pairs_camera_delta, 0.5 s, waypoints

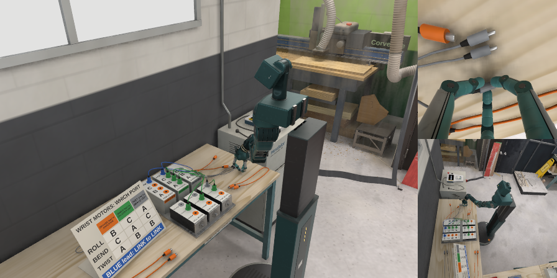R 222 205 2173, 2 87 49, 99 5 -13, 16, tips 0 -15 151, 14 8 151, -16 9 151. Base. Camera 1252, -2 -88 -48

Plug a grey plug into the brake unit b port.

position x=+4 y=+1 z=-4 grip=-2 thumb thumb_x=-1 thumb_y=+0 thumb_z=+0 index index_x=+0 index_y=-1 index_z=+0 middle middle_x=+1 middle_y=-2 middle_z=+0 | base forward=+0 left=+0 turn_left=+0.0
